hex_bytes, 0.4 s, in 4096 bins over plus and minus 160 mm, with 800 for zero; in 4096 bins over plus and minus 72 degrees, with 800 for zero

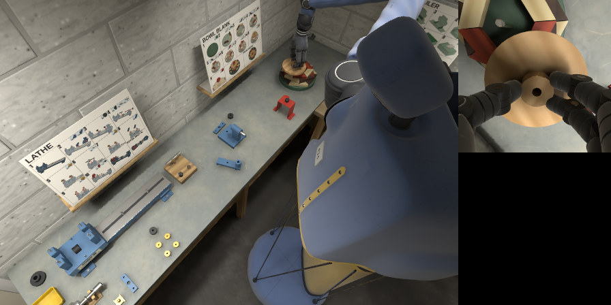R 372 1066 1286, 0 100 -1, 26 -1 -96, 28, tips 0 -25 176, 15 26 177, -15 24 177. Base. Camera 2106, 0 84 54, 100 0 0

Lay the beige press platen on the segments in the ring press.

9EC69782B800800800E9D80080E7FD8007EB7FE8007F3800800800800
